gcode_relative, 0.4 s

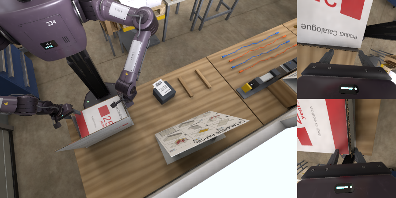R 370 -132 80, 0 26 -97, 1 -97 -26, 48. L 420 175 92, -33 -18 -93, -93 -10 35, 80. Base. Camera 803 160 908, -36 19 -91, 45 89 1

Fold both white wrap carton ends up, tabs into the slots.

T1 G91 G1 X0.9 Y4.2 Z-1.7 A7.7 B0.2 C0.1 S47.8
